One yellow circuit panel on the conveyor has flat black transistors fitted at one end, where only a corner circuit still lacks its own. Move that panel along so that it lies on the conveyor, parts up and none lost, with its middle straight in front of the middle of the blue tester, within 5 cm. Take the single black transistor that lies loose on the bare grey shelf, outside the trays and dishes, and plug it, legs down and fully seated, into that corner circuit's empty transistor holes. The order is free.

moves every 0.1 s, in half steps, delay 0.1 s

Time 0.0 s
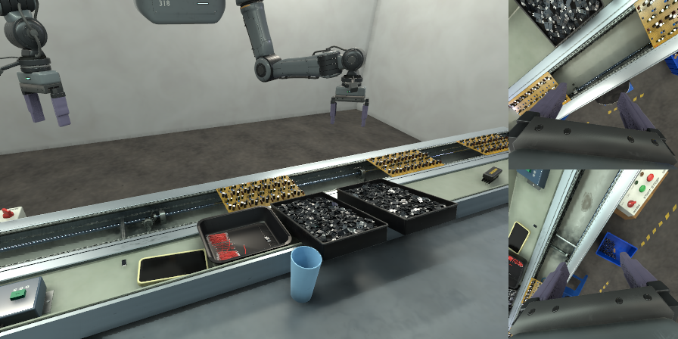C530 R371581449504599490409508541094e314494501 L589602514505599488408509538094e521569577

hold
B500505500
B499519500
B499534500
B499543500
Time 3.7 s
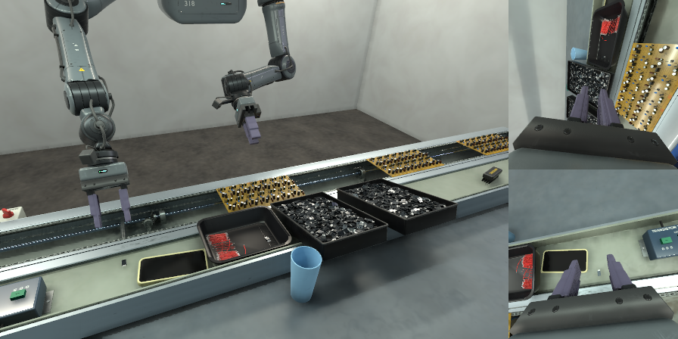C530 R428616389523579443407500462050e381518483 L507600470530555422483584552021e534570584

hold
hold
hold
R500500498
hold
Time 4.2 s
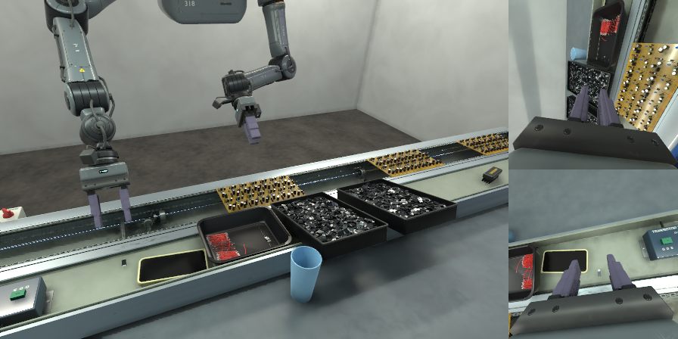C530 R428616389524579443408500462050e381518483 L508600470530555422483584552021e534570584

hold
hold
R500504500 L500504500
R500516500e502514500 L500518500e500516502
R500532500e502532500 L500534500e500534502
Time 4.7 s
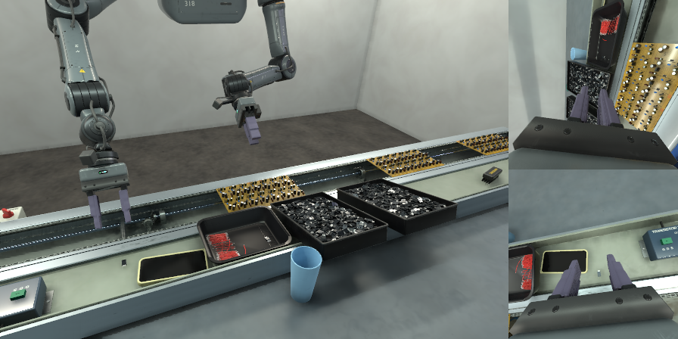C530 R428617389524578443408500462050e381519483 L508601470530555422483584552021e534570584

R500546502e504544500 L500546502e500542502
R498550500e506546500 L500550500e498542502
R500546500e504544500 L500546500e500542502
R500542500e500542500 L500540500e500542502
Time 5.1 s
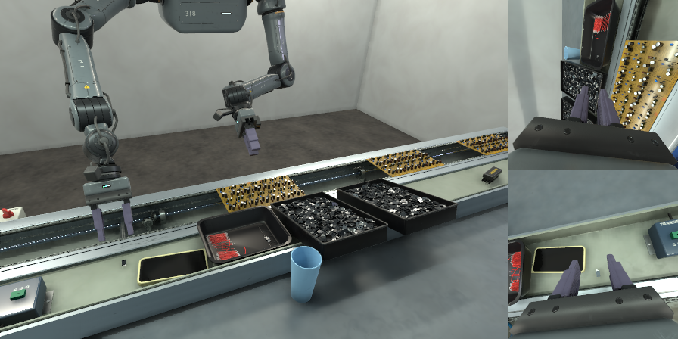C530 R427627389523579443408500462050e382527483 L508611470530555422483583553021e534579585

R500540500e500540500 L500540500e500540500
R500532500e496536500 L500534500e502538498
R502518500e492524498 L500518500e504532496
hold
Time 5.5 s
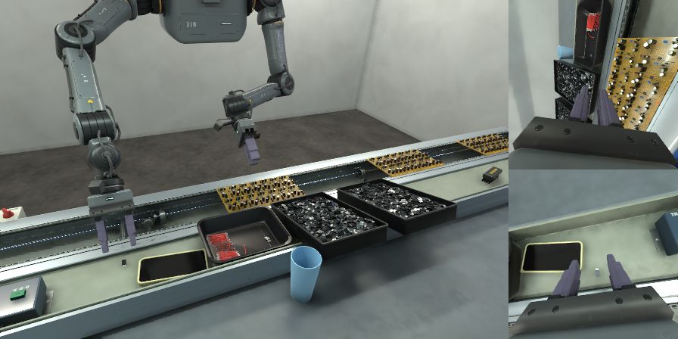C530 R428635389524579443408500462050e382536483 L508619470530555422483583552021e534587585

hold
hold
hold
R498506502500502500472
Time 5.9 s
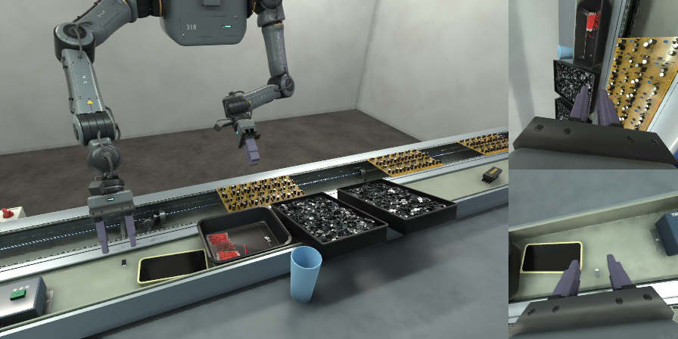C530 R428635389524578443408500462050e381537483 L508619470530555422483584552021e535589584

R494524498502504500500
R490544496502504502500
R494548498
R498540500500502500500
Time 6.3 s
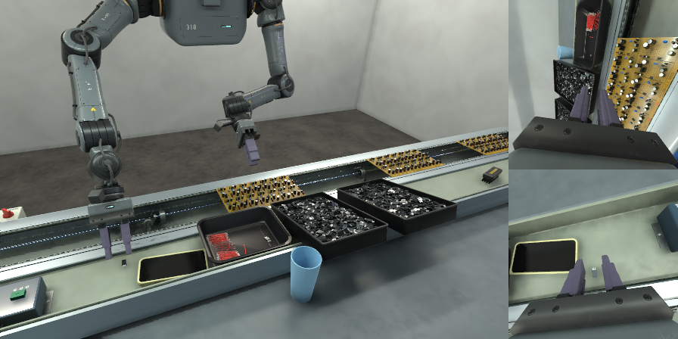C530 R426640389522579443407500464033e385540484 L507619470530555422483583552021e534589584

R500528500
R504520500
R506516502
R504510502
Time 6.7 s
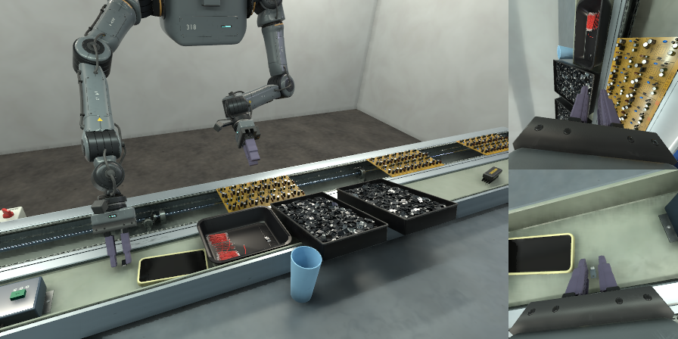C530 R427647389522579443407500465022e390546485 L508619470530555422483583552021e534589584

R502504502
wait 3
R502504500
L500500500
R504504500
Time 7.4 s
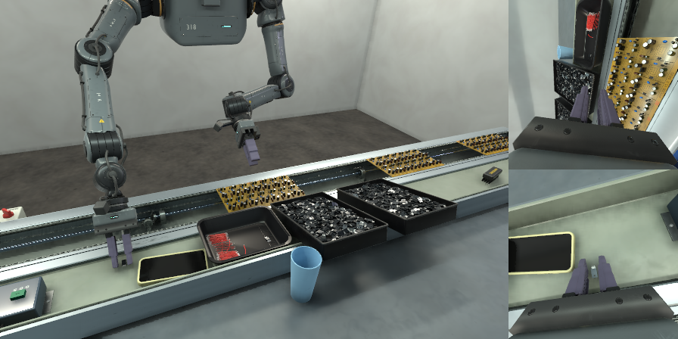C530 R427648389521579443406500465022e391547485 L507619470530555422483583552021e534589584

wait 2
R504500498
R504498498
R502500500
R500502500
hold
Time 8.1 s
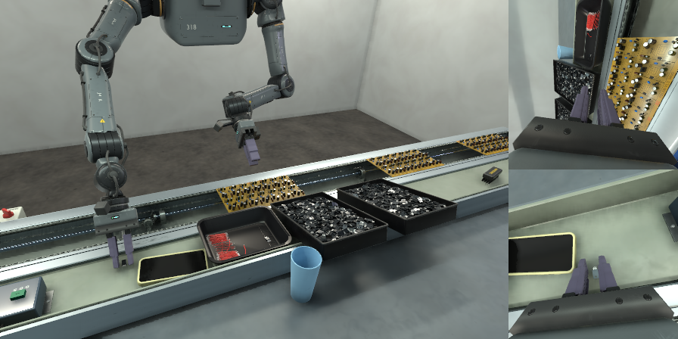C530 R428648389522579443406500465022e392547485 L508619470530555422483583552021e534589584

hold
hold
R498502500500500500496
hold
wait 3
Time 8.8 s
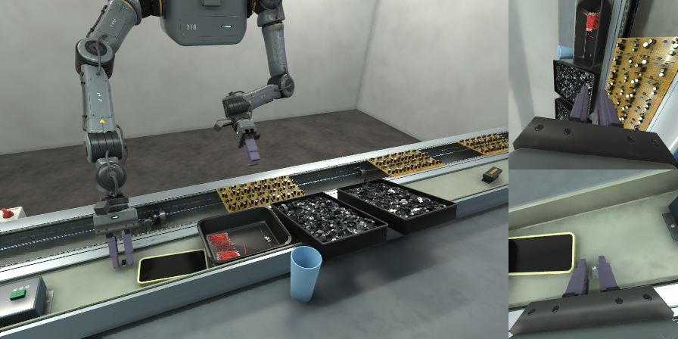C530 R428648389522579443406500465021e392547485 L508619470530555422483583552021e534589584

R500502502500500500496
hold
R502502502500500500496
hold
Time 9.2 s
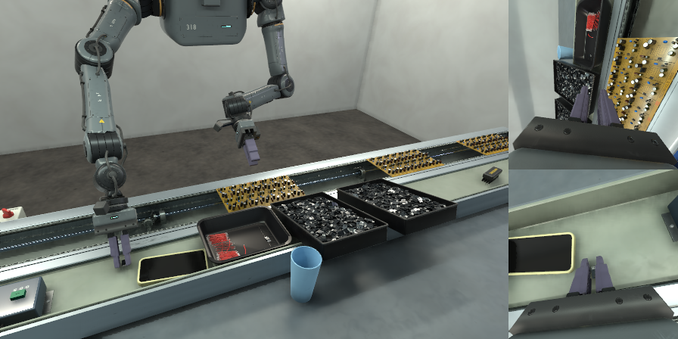C530 R427648389522579443406500465013e391547485 L507619470530555422483583552021e534589584

R502502502500500500497
hold
hold
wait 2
R504472504502500498500 L486502495500510496500
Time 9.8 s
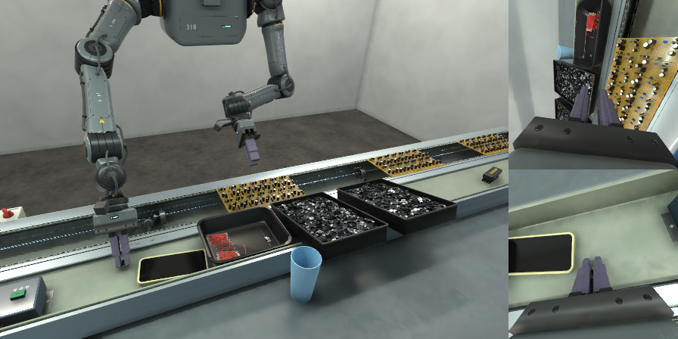C530 R427648389521579442406500465009e391547485 L508619470530555422483583552021e534589584

R513444511504498498500 L473502487500520494500
R531442525506498494500 L467502483500524492500
R558462547511496487500 L467502482500524492500
R575474565515496483500 L469504485500524492500
